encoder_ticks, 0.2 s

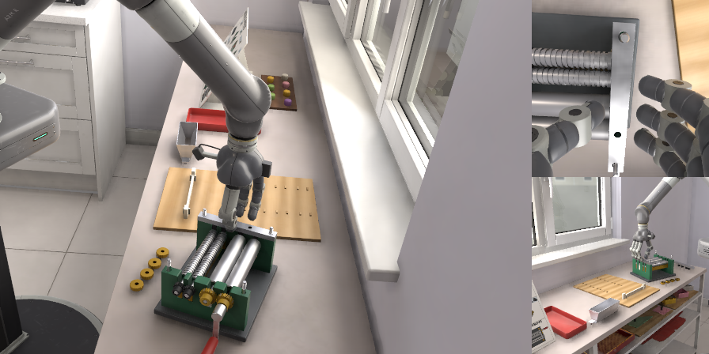R joints -7 42 25 103 -38 48 -66, 550 248 145, 0 0 -100, -16 99 0, 31, tips 0 -28 176, 30 26 178, 0 26 178, -30 26 178. Torso joints 781. Base. Camera 961 -597 858, -32 78 -54, 89 44 10
1967,2522,2337,3214,1615,2599,1298,31,0,-28,176,30,26,178,0,26,178,-30,26,178,781,0,0,2048

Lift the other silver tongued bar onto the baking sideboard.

1964,2531,2333,3212,1613,2591,1303,28,0,-28,177,30,26,179,0,26,178,-30,25,178,781,0,0,2048
